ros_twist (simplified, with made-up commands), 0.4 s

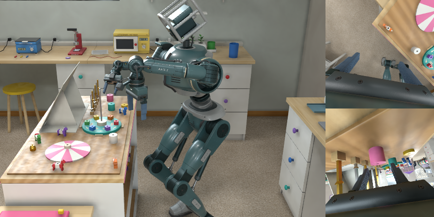R 303 -433 69, 55 61 -57, -74 67 0, 60. L 500 344 255, 0 0 -100, 0 -100 0, 110. Base. Camera 1171 1700 887, -47 -80 -38, -86 51 0

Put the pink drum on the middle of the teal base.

right_twist: {linear: {x: -0.001, y: 0.001, z: -0.074}, angular: {x: 0.00, y: 0.00, z: 0.00}}
right_gripper: {position: 0.060}
left_twist: {linear: {x: 0.000, y: 0.000, z: 0.000}, angular: {x: 0.00, y: 0.00, z: 0.00}}
left_gripper: {position: 0.110}
cmd_vel: {linear: {x: 0.000, y: 0.000}, angular: {z: 0.000}}
